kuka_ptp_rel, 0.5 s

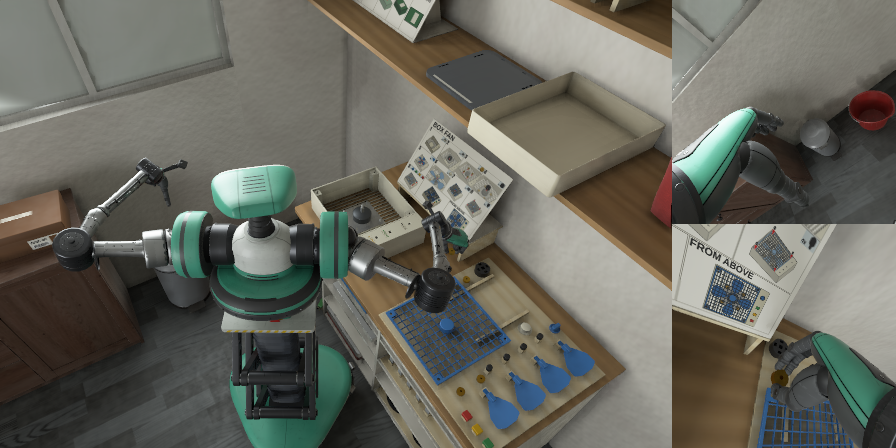R joints 95 126 -105 121 44 -70 84, 241 -623 932, 0 0 -100, 24 -97 0, 18, tips 16 30 124, 24 62 125, 6 64 125, -10 43 56, -22 42 51. L joints 65 113 -49 136 77 -69 58, 365 405 1096, 0 0 -100, -91 -42 0, 96, tips 15 12 123, 21 -106 124, 4 -106 125, -13 -107 122, -28 -104 102. Torso joints 290. Base. Camera -839 -221 2271, 67 1 -74, 1 -100 -1

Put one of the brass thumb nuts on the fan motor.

R: PTP_REL {A1 1.72, A2 -16.01, A3 -1.66, A4 0.77, A5 -0.16, A6 1.83, A7 -3.10}
R: GRIP(3.7)
L: PTP_REL {A1 -0.06, A2 -0.05, A3 -0.06, A4 -0.03, A5 -0.09, A6 0.04, A7 0.03}
